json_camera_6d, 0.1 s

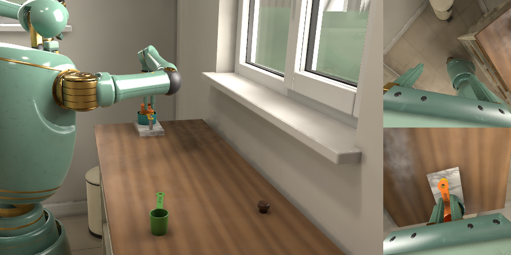R -178 -87 1674, -3 95 30, -96 5 -27, 15. L -606 -245 1690, -3 95 30, 80 20 -57, 110. Base. Camera 541, 3 -95 -30
{"right": {"position": [-0.178, -0.087, 1.674], "rotation": [0.275, 0.297, -0.914, -0.961, 0.052, -0.272], "gripper": 0.015}, "left": {"position": [-0.606, -0.245, 1.690], "rotation": [0.606, -0.226, 0.763, 0.795, 0.205, -0.571], "gripper": 0.110}, "base": [0.000, 0.000, 0.000]}

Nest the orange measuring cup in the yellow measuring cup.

{"right": {"position": [-0.179, -0.081, 1.676], "rotation": [0.276, 0.298, -0.914, -0.961, 0.052, -0.273], "gripper": 0.010}, "left": {"position": [-0.606, -0.245, 1.690], "rotation": [0.606, -0.226, 0.763, 0.795, 0.205, -0.571], "gripper": 0.110}, "base": [0.000, 0.000, 0.000]}
